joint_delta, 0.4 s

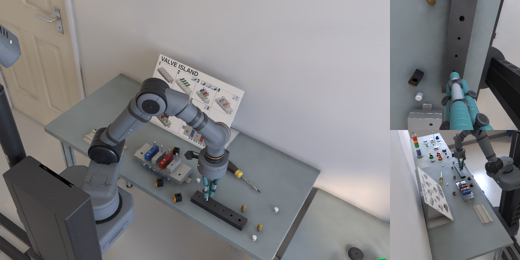R joints -29 92 26 104 -16 58 -38, 361 -243 935, 0 -1 -100, -64 -77 1, 8. Torso joints 733. Base. Camera -434 -607 2087, 63 35 -69, 55 -83 7

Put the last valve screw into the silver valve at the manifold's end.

R497470428522486562252498 B500500500
